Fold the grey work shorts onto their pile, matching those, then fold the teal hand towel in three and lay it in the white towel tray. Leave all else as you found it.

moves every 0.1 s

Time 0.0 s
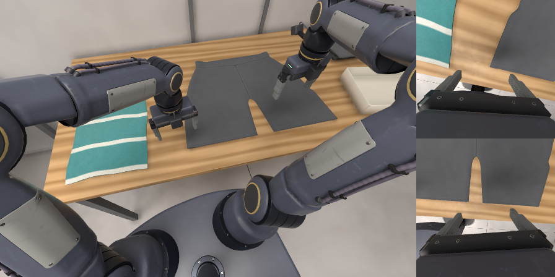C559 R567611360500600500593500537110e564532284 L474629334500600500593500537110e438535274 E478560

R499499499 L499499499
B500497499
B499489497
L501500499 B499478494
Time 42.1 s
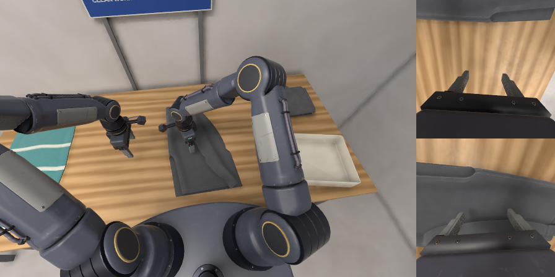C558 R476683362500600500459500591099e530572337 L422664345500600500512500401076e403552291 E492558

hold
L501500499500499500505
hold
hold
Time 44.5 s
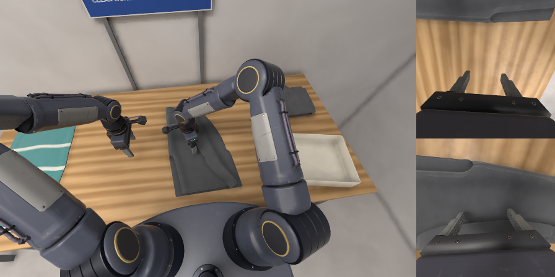C558 R478688363500600500459500591099e530575338 L422664345500600499513499401071e403552291 E492558

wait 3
R500500499
hold
R501500499
R501500499
hold
hold
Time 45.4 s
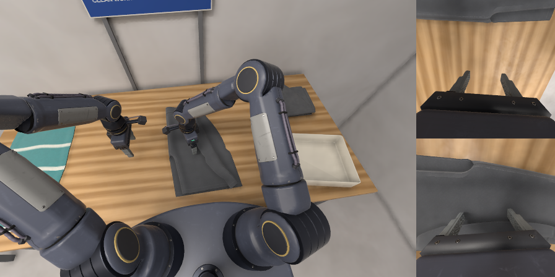C558 R478689362500600500459500591099e530575338 L422664345500600499513499401071e403552291 E492558

R501500499
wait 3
R500500500
R500502500
R501504499
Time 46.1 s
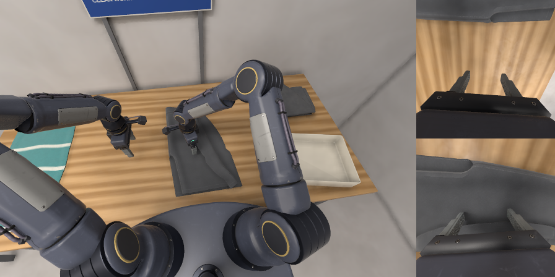C558 R478689363500600500459500591099e529576338 L422664345500600499513499401071e403552291 E492558

R501504499
R501503499
hold
R501501500
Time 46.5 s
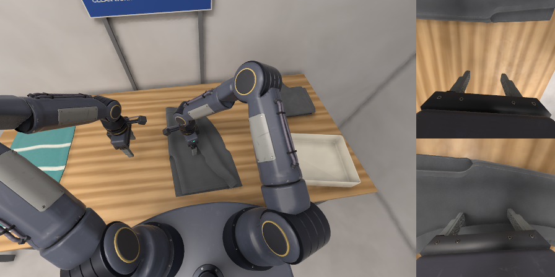C558 R478691362500600500459500591099e529577339 L422664345500600499513499401071e403552291 E492558

hold
R501501499
hold
hold
R501500499
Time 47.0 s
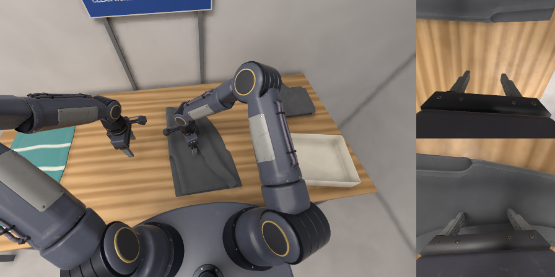C558 R478691362500600500459500591099e529577339 L422664345500600499513499401071e403552291 E492558

R501501499
hold
hold
R500501500
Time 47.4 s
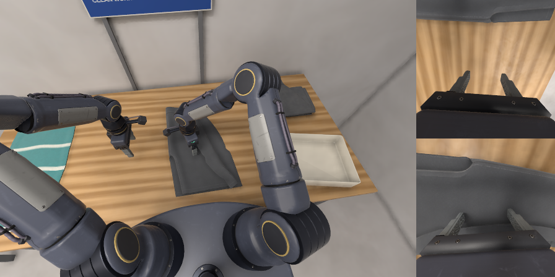C558 R478692362500600500459500591099e529577339 L422664345500600499513499401071e403552291 E492558

hold
R501501499
hold
R501500499
hold
R501501499
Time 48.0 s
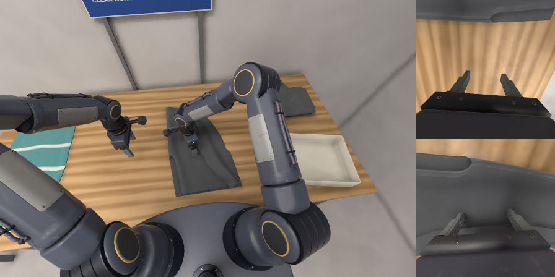C558 R478693363500600500459500591099e528578339 L422664345500600499513499401071e403552291 E492558

hold
R501501499
hold
R501501499
R501499499
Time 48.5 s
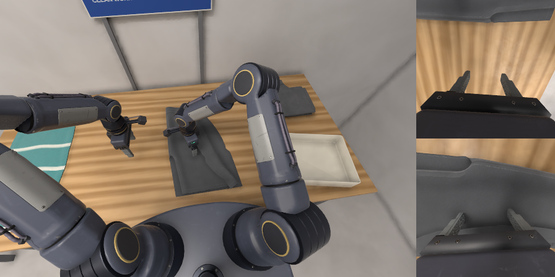C558 R478693363500600500459500591099e528578339 L422664345500600499513499401071e403552291 E492558

hold
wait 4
R501499499
R501498500
R503498501
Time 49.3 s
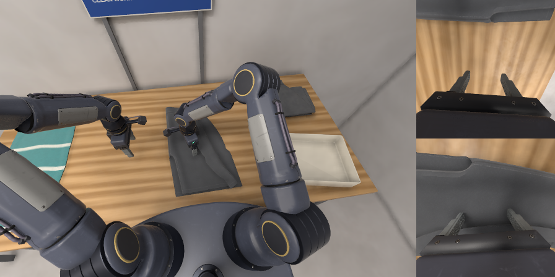C558 R479693363500600500459500591099e529578339 L422664345500600499513499401071e403552291 E492558

R506499502
R510499502
R511499503
R511499504
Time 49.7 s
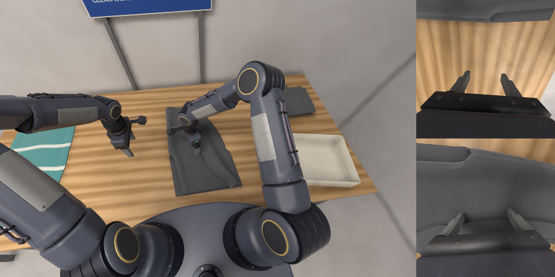C558 R482692364500600500459500591099e531577339 L422664345500600499513499401071e403552291 E492558

R512499504
R512499504
R512500504
R511500503
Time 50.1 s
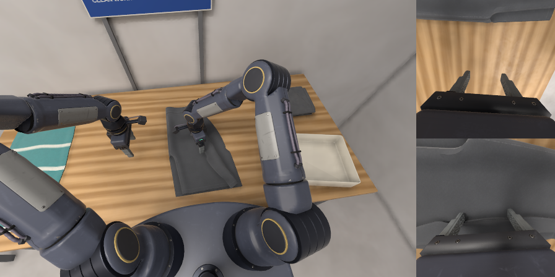C558 R487693366500600500459500591099e534577340 L422664345500600499513499401071e403552291 E492558

R512500503
R512499504
R512499504
R511499504
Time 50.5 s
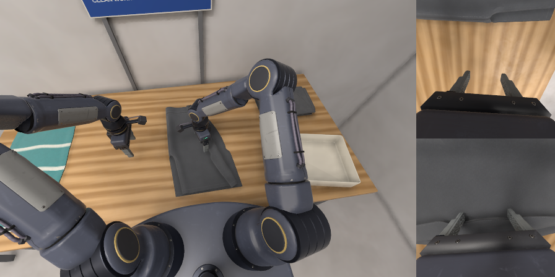C558 R491692368500600500459500591099e538577340 L422664345500600499513499401071e403552291 E492558

R511499504
R511499503
R511500503
R508500502
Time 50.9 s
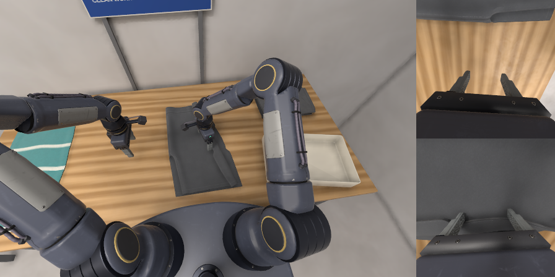C558 R496693370500600500459500591099e541576340 L422664345500600499513499401071e403552291 E492558

hold
hold
hold
hold
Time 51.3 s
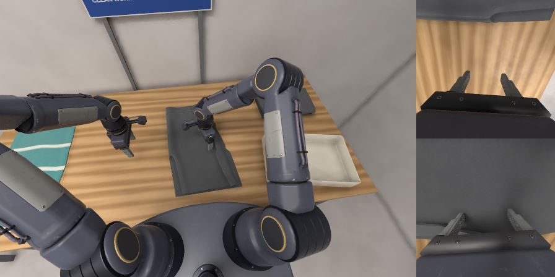C558 R496692370500600500459500591099e542576340 L422664345500600499513499401071e403552291 E492558

hold
hold
hold
hold
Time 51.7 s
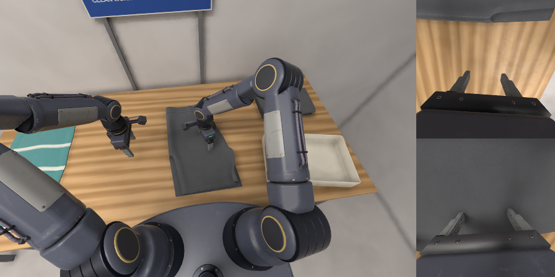C558 R496692370500600500459500591099e542576340 L422664345500600499513499401071e403552291 E492558

hold
hold
hold
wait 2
R500499499 L502499499
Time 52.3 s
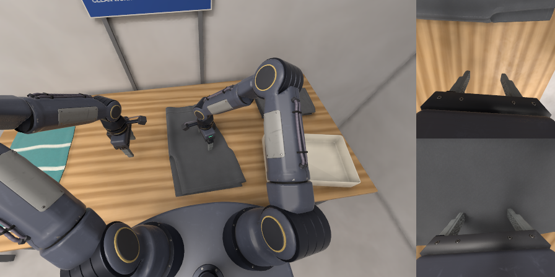C558 R496692370500600500459500591099e541576340 L422664345500600499513499401071e403552291 E492558

R500497499 L507501501
R501494499500501500500 L514502503500500500505
R502490499500502500500 L525505507
R503487499500502500500 L535508509
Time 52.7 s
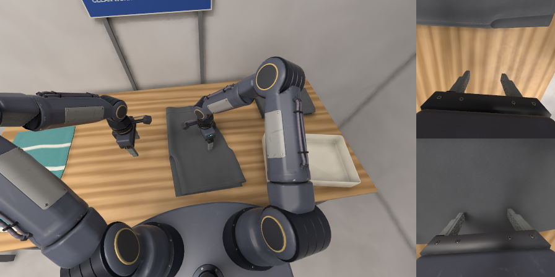C558 R496690370500600500460500592099e542575340 L428666347500600499513499401076e405553295 E492558

R504486498500503500500 L543511511
R507488497500504500496 L545512513501500500503
R510491496500505500500 L543513512
R513496494500507500492 L539513510500500500504
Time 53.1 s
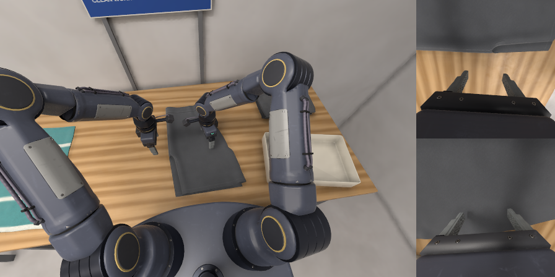C558 R499686369500600500465500594099e544571337 L446671352500600500513500401079e414557306 E492558

R517498493500509500500 L534513509500500500500
R520498491500509500487 L530514508
R521498491500509500500 L524515506
R517499491500508500500 L518514505
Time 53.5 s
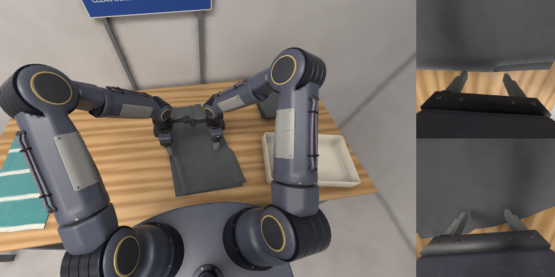C558 R507685365500600500478500598086e548567335 L459677355499600499513499401083e423562315 E492558

R512500493500507500500 L514515504
R508501495500505500500 L511515503501500499505
R505503497500503500500 L508514502
R503504498500502500503 L506512501
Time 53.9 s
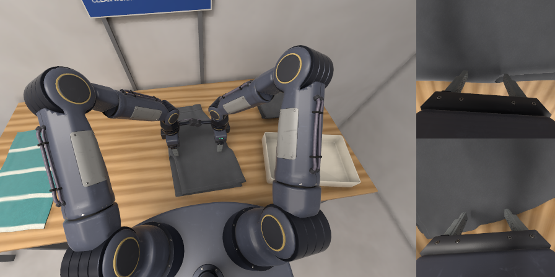C558 R511686364500600500486500599086e550565334 L464684357500600500513500401085e427567319 E492558

R501503498 L503508500
R500501498500501500500 L501504499500500500497
R500500499500501500496 L500502499
hold
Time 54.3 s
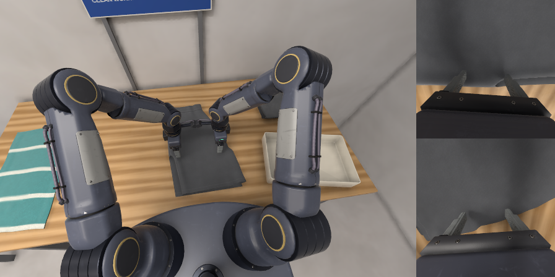C558 R511687363500600500487500599089e549566334 L465687357500600500513500401086e428569321 E492558

hold
R500499499500500500506
hold
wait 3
R499499499 L499499499
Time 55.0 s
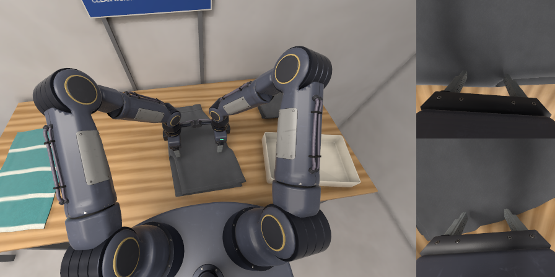C558 R511687363500600500487500599085e549566334 L464687357500600500513500401085e428569321 E492558

hold
hold
hold
R500501499 L500500499
R499505499 L500505499
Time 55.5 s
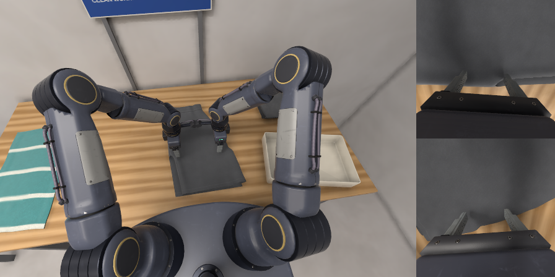C558 R511687363500600500487500599085e549566334 L464687357500600500513500401085e428569321 E492558

R498510499 L500510499
R498512499 L500512499
R498512499 L500511499
R498508499 L500508499
